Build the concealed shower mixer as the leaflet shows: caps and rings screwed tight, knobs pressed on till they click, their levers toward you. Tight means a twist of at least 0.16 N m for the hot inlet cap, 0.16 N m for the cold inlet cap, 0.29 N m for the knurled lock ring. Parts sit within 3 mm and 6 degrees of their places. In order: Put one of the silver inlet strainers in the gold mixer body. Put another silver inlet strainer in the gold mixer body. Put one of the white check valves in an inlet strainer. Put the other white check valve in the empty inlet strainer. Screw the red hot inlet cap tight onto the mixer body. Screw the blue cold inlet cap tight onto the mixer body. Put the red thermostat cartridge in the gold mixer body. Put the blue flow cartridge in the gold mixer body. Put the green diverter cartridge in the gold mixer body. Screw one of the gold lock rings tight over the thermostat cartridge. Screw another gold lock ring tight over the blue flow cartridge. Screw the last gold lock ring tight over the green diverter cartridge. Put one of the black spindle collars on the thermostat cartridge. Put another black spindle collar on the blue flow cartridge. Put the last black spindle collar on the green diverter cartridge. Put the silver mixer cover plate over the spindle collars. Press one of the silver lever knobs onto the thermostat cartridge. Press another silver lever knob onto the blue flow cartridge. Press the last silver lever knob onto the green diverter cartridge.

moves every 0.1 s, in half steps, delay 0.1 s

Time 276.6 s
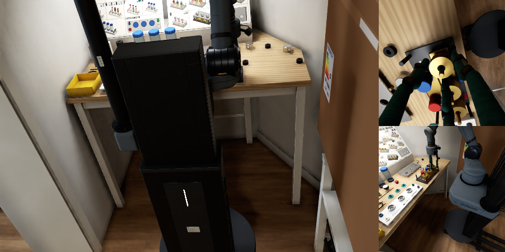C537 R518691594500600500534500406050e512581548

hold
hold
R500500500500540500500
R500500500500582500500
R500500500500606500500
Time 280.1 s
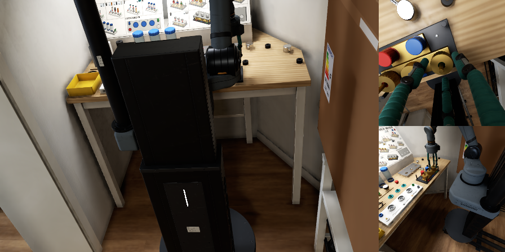C537 R518688594500600500589500545059e511579547

R500500500500380500500
R499498498500380500500
R499500498500382500500
R500500500500382500500
R500500500500380500500
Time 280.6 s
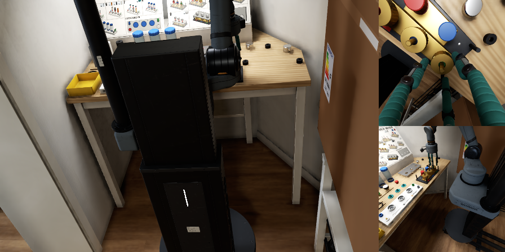C537 R518688594500600500498500600059e511579547

R500500500500380500500
R500500500500382500500e502506496
R501500502500382500500
R502500499500380500500
R498500501500382500500
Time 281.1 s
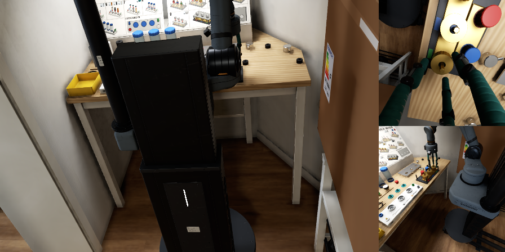C537 R518688594500600500409500542059e511579546

R499500503500382500500
R500500500500382500500
R502500499500380500500
R502500499499380498500
R500500500499382498500
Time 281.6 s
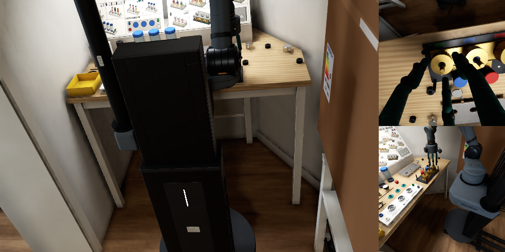C537 R518688594500600500431500428059e511579546

R497500499500382500500e501506497
R499502498500382500500
R501514497500390500500
R501526502500408500486
R501522502500444500500
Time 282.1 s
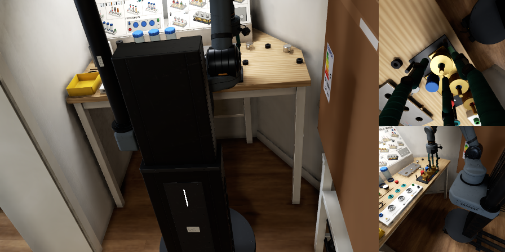C537 R518690594500600500519500402059e512581548

hold
hold
hold
hold
R501500497499502498492
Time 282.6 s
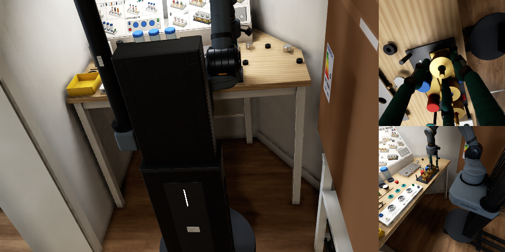C537 R518692594500600500535501406051e512581548

hold
hold
R502500499500540500500
R500500500500580500500
R500500500500604500504
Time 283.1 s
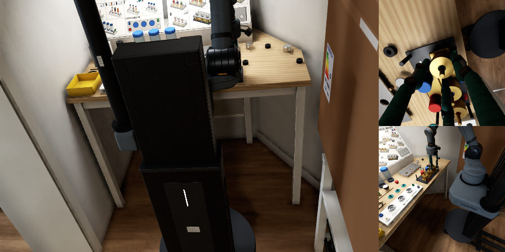C537 R518692594500600500515500401051e512581548

R500500500500614500500
R500500500500618500500e501504497
R500500500500620500500
R500500500500618500500
R500500500500618500500
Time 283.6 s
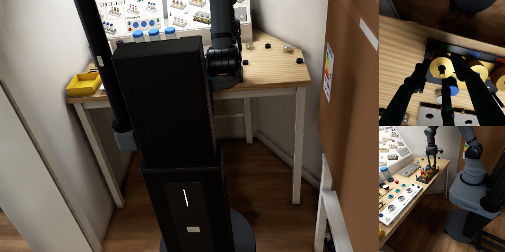C537 R518692594500600500420500440051e512581548

R500500500500620500500
R500500500500620500500
R500500500500618500500e501504494
R500498500500618500500
R500500500501620502500
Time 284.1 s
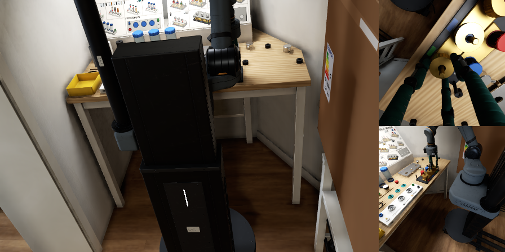C537 R518692594500600500411500546051e512582548

R500500500501620502500
R500500500500620500500
R500500500500620500500
R500500500500618500500
R500500500500618500500
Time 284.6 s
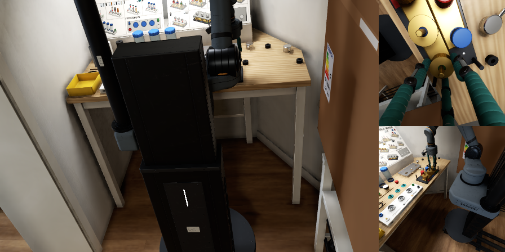C537 R518692594500600500503500600051e512581549

R500500500500618500500e501504494
R500500500500620500500
R500500500500620500500
R500500500500618500500
R500500500500608500500
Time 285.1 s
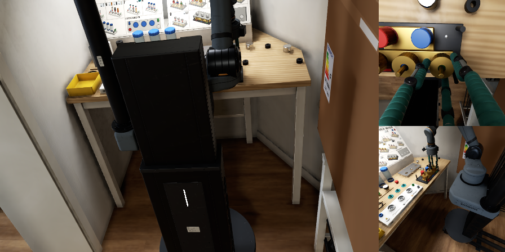C537 R518692594500600500591500541051e512581548

R500500500500592500514
R500500500500556500508
hold
hold
R500498500500494500500
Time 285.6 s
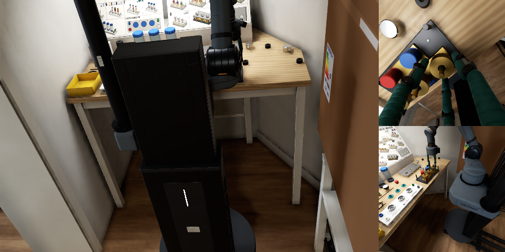C537 R518692594500600500599500487059e512581548

R500484500500460500500
R500470500500424500500
R500478500500398500500
R500494500500386500500e501504494
R500502500500382500500
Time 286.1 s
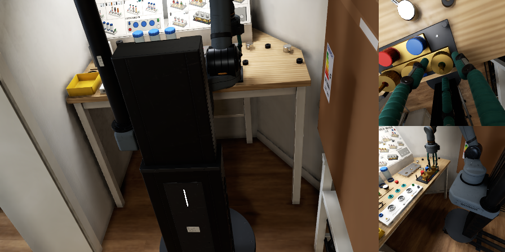C537 R518688594500600500589500546059e512580546

R500500500500382500500
R500500500500380500500
R500500500500380500500
R500500500500382500500
R500500500500382500500
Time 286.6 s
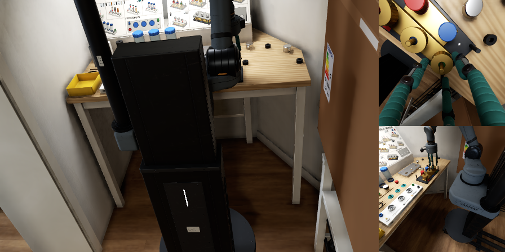C537 R518688594500600500497500600059e511580547

R500500500500382500500
R500500500500380500500
R500500500500380500500
R500500500500380500500e502506496
R500500500500382500500
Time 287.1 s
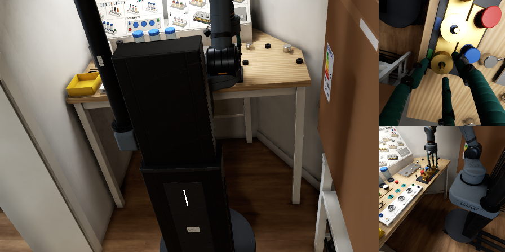C537 R518688594500600500409500541059e511580546

R501500497500382500500
R500500500500382500500
R500500500500382500500
R500500500499380498500
R500500500499380498500
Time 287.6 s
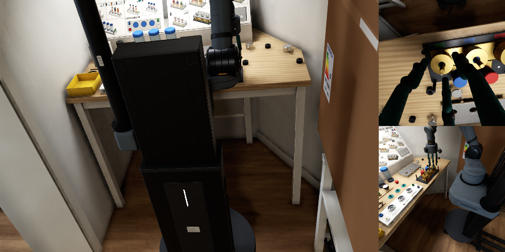C537 R518688594500600501423500436059e511579546

R500500500500382500500
R500502500500384500500
R502516499500392500500e503510505
R500528500499408498486e502518511
R500522500499446498500
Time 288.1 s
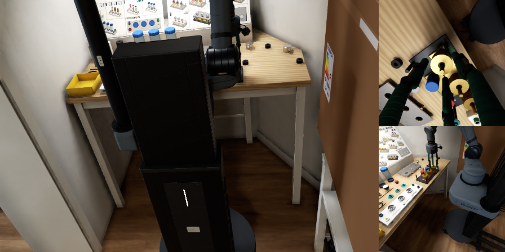C537 R518690594500600500519500402059e512581548

R500506500500482500500
R500500500
hold
hold
R502500499500500500493
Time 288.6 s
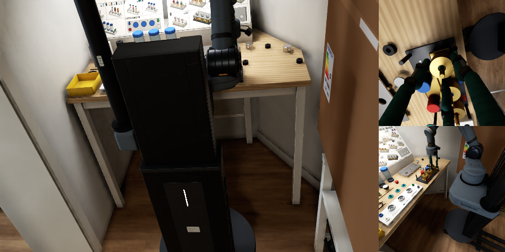C537 R518692594500600500534500406050e512582548

R502500499500500500504
hold
hold
R502500499500542500500
R502500499500584500500
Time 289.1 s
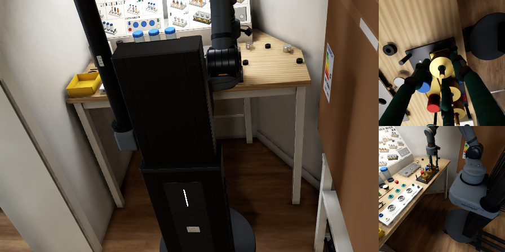C537 R518692594500600500523500403050e512582548

R500500500500606500500
R500500500500616500500
R500500500500620500500
R500500500500618500500
R500500500500618500500
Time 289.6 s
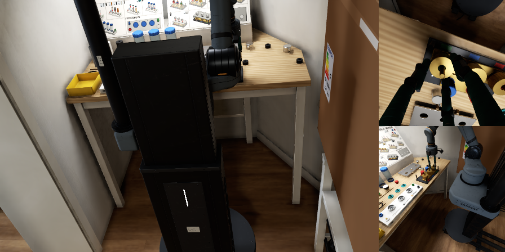C537 R518692594500600500426500433050e512581548

R500500500500620500500e501506494
R500500500500620500500
R500500500500620500500
R500500500500618500500
R500500500500618500500
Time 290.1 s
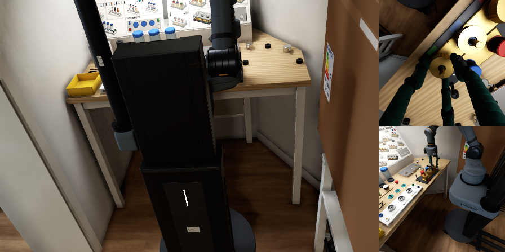C537 R518692594500600500407500538050e512582548

R500500500500620500500
R500500500500618500500
R500500500500618500500
R500500500500620500500e501504497
R500500500500620500500
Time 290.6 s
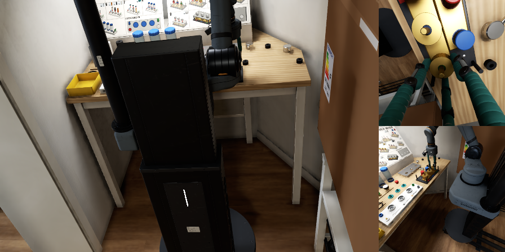C537 R518692594500600500494500600050e512582548

R500500500500618500500
R500500500500620500500
R500500500500620500500
R500500500500618500500
R500500500500618500500e501506494
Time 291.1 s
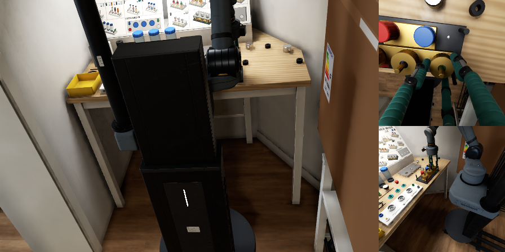C537 R518692594500600500587500550050e512581548

R500500500500612500500
R500500500500596500500
R500500500500558500500
R500500500500524500500
hold
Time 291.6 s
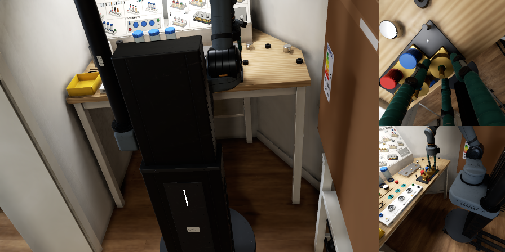C537 R518692594500600500599500484049e512582548

R500500500500502500504
R500500500500502500492
hold
hold
hold
R500500500500502500514
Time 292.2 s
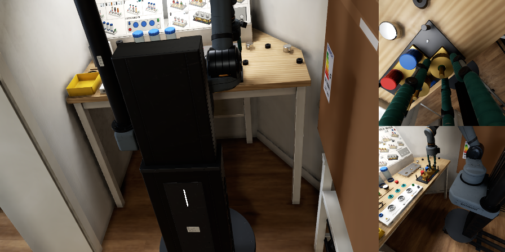C537 R518692594500600500599500484049e512582548

R500500500500502500510
hold
R500500500500500500500
hold
hold
R500500500500478500500
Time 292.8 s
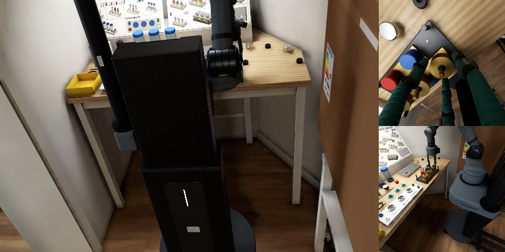C537 R518692594500600500599500483059e512582548

R500500500500442500500
R500500500500416500500
R500500500500408500500
R500500500500428500483
R500500500500466500500
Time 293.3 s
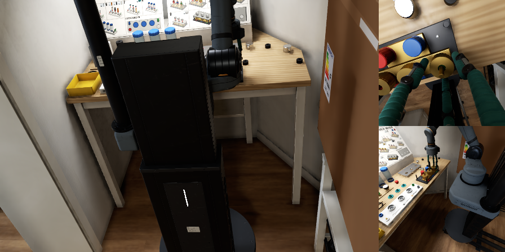C537 R518692594500600500588500548059e512582548

R500500500500492500500
hold
hold
hold
hold
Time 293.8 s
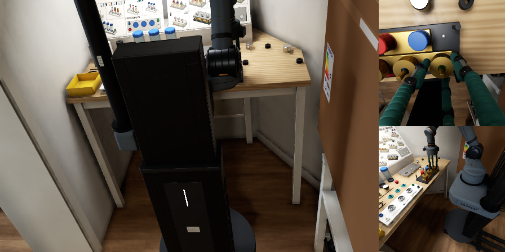C537 R518692594500600500586500551051e512582548

R499500498500518500500
R499500498500536500500
R500500500500546500500
R500500500500540500500
R500500500500526500500
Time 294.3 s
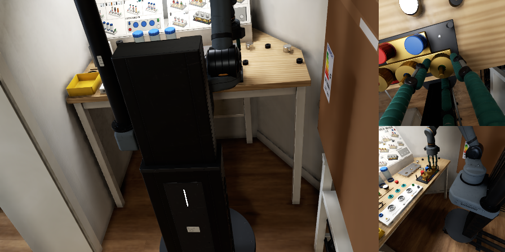C537 R518692594500600500596500530049e512582548

R500500500500512500492
hold
hold
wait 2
R500500500500504500515
R500500500500504500513
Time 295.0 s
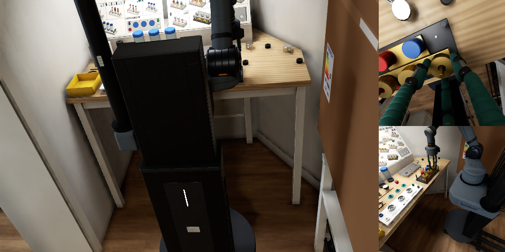C537 R518692594500600500597500523049e512582548

hold
hold
hold
hold
R500494500
